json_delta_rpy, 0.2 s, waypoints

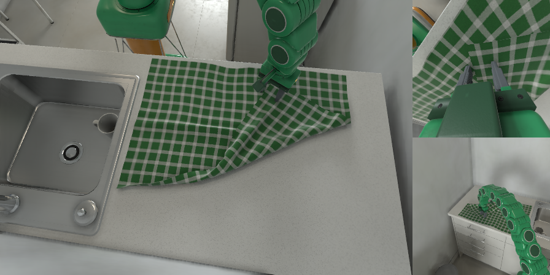R 610 -446 927, -1 3 -100, 87 -49 -2, 46. Camera 491 -854 1564, -9 34 -93, 99 13 -5

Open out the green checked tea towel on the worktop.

{"arm": {"position": {"x": 0.0, "y": 0.0, "z": -3.0}, "rotation": {"roll": -0.1, "pitch": 0.0, "yaw": 0.1}}}
